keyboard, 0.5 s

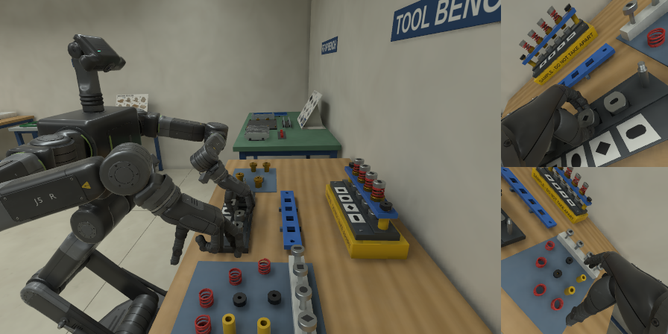R -98 338 439, 0 100 0, 98 0 22, 96, tips 15 -12 123, 23 106 124, 6 106 125, -10 40 66, -21 39 60. L -55 472 824, 1 100 1, -100 1 6, 28, tips 14 -25 124, 24 -68 125, 6 -68 126, -10 -43 56, -22 -42 51. Base. Camera 1359, -1 35 94, 100 4 0

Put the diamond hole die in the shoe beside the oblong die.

L> d2 f5 x15
